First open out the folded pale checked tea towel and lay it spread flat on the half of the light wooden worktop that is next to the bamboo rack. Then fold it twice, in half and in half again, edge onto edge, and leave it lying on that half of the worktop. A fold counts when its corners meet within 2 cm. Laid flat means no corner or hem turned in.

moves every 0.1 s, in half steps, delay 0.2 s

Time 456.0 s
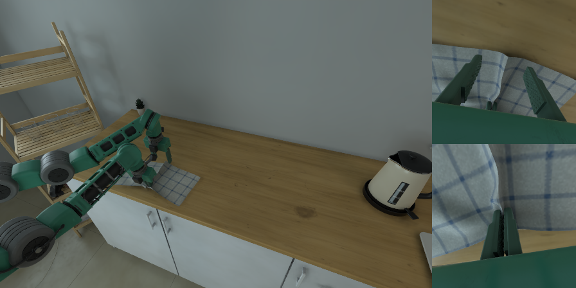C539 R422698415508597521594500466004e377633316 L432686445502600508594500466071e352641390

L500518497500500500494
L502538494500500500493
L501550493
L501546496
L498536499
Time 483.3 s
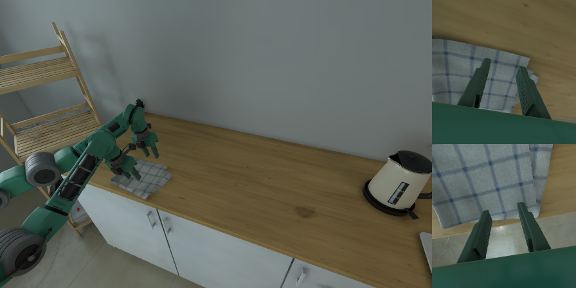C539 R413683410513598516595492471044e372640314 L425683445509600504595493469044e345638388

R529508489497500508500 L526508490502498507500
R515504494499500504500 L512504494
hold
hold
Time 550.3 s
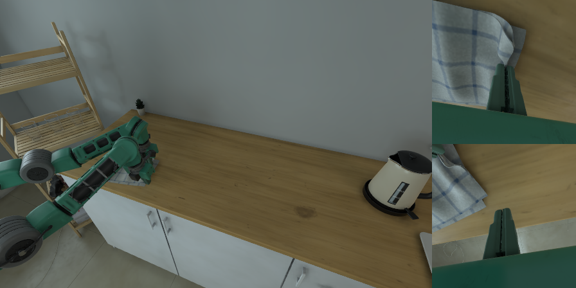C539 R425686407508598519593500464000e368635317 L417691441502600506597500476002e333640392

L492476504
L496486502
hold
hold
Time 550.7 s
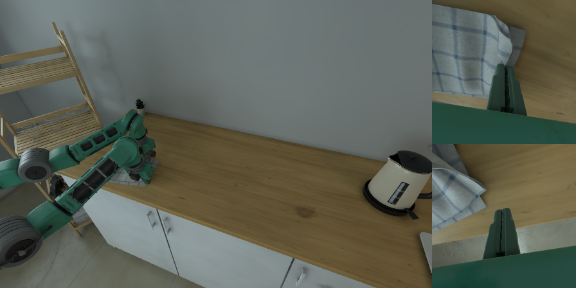C539 R425686407508598519593500464000e368635317 L415685441503600506597499476002e332639392

hold
hold
R516506500505500497500
R531510499513500490500
R551518497521500486500
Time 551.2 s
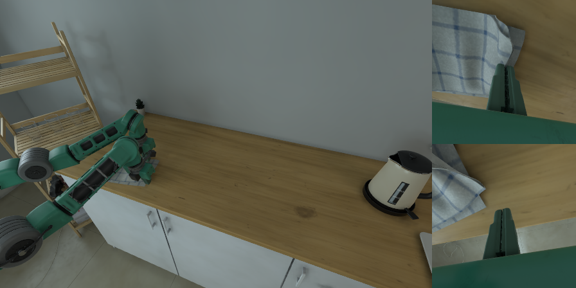C539 R426686407508598520593499464000e368636317 L415685442502600506597499476002e332639392

R560520498525500484500
R560520498525502484500
R551514499522502484500
R537512498517500488500
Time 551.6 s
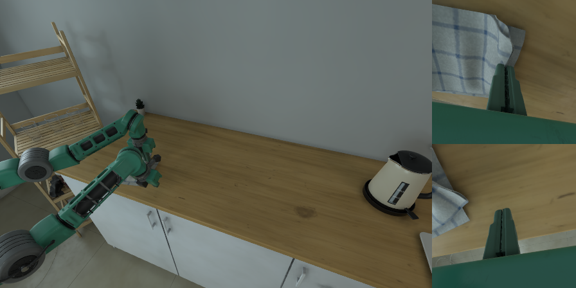C539 R437690407519592535593495463000e369647310 L415686441502600506597499476002e332639392

R526508500512500491500
R514504501
hold
hold
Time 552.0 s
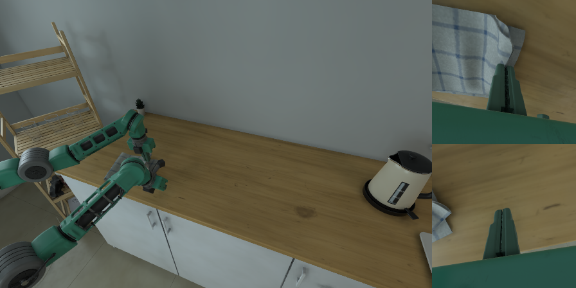C539 R443692406525587543592492462000e369651307 L415686441502600506597499476002e332639392

hold
R490496500499498502500 L501504498500498503500
R480492500498496503500 L501510498502498504500
R472486501493494505500 L504514498502498507500
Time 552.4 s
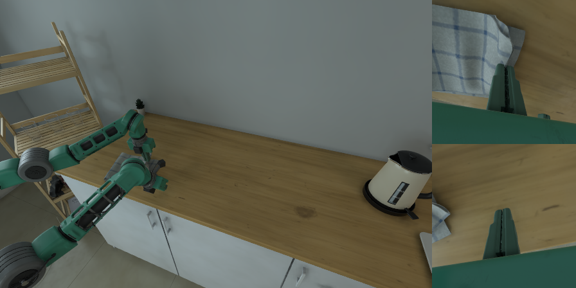C539 R443692406524587543593493463000e368651307 L415686441502600506597500477002e333639392

R464486497492492507500 L504518498504498508500
R460482499491490508500 L506520499504498508500
R458486498491490508500 L504524498504498508500
R456488504491490505500 L502524501504498508500
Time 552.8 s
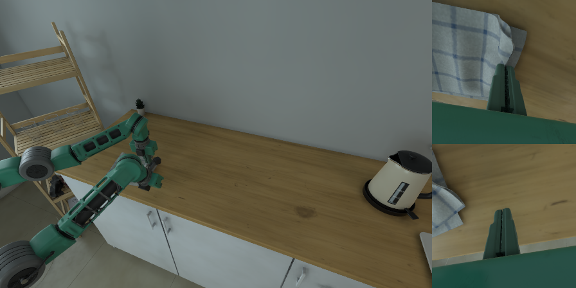C539 R437689406519589541594494467000e368651307 L416689441497600508597505478002e335637392

R455496505490490503500 L501524506504500508500
R459498506491492498500 L499520507502500507500
R468498505494492498500 L501518506502498504500
R476500504494494501500 L500514503503498502500
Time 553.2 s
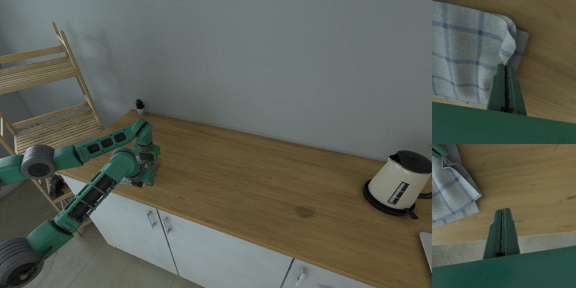C539 R427687407514593535597495475000e365650310 L416695442490599510597512479002e338635392

R486500502 L499510502
R492500501 L500504500500500503500
L500502500499500502500
R500500500
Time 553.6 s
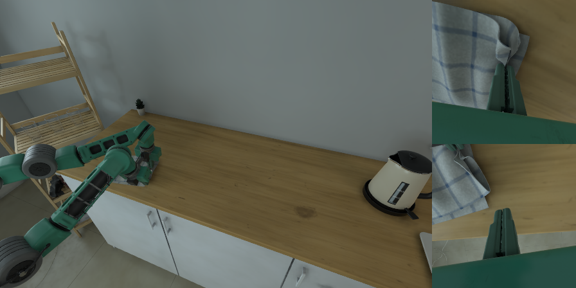C539 R423687408513593533597494478000e363650311 L416697442488599511597514480002e339634392

hold
hold
L497496498
L495492493
L493492489
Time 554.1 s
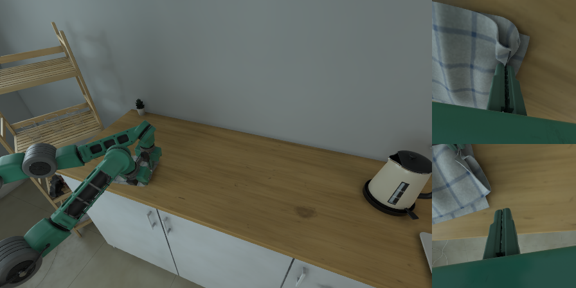C539 R423687408513593533597494478000e363650311 L416697442488599511597514480002e339634393

L493492487
L494498488
L496506492
L500510497
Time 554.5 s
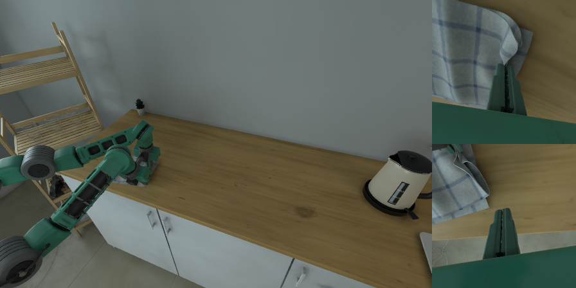C539 R423687408513593533597494478000e364650311 L415695440489599511597514480002e337637391

L503510500500500500510
L503504500500500500507
L503498500500500500517
L503492500
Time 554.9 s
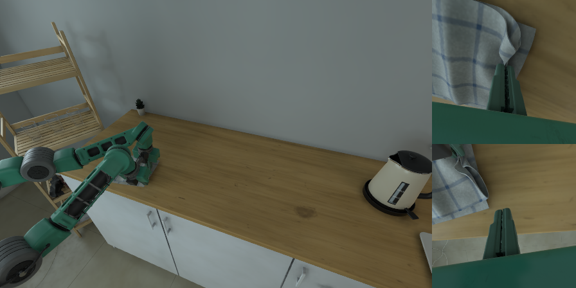C539 R423687408513593533597494478000e363650311 L415696440488599511597514480002e337637391

L504488498500500500521
L507484498
L507480498500500500525
L504476498
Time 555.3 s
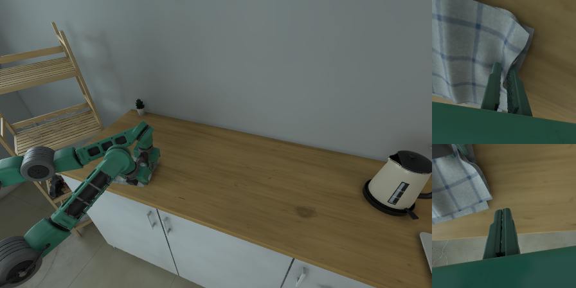C539 R423687408513593533597494478000e363650311 L416695439488599511597514480019e338636391

L503470500500500500514
L502460504499500494500
L501454511500500490500
L498458529498500486500
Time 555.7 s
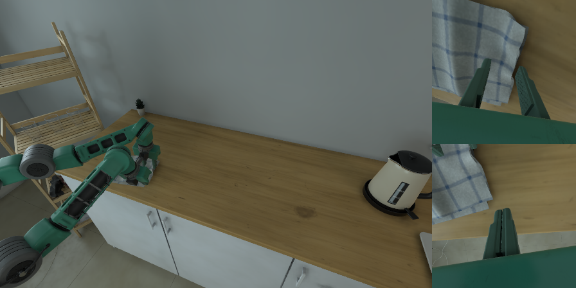C539 R423687408513593533597494478000e363650311 L417689439489599511597513480046e338633391

L499464540498500483500
L501476547498500486500
L505488539499500489500
L503498522
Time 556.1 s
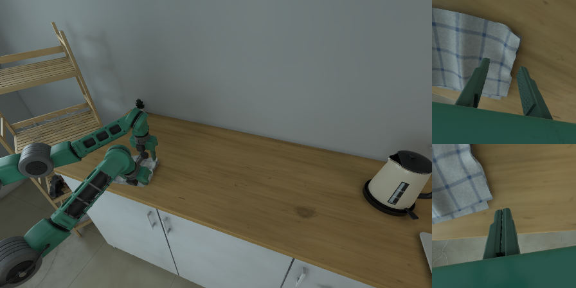C539 R423687408513593533597494478000e364650311 L417681444498599510598504480046e336634393

L502498507500500497500
L500500500
hold
L499502502500500500493
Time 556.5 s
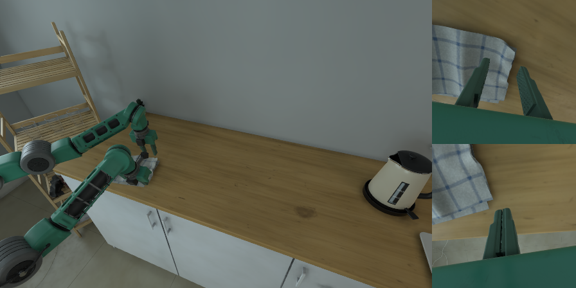C539 R423687408513593533597494478000e363650311 L417680449503600509598499479046e335633396

L491504511495504496500
L483508522489508494481
L470514535483510492500
L464520543480512490470
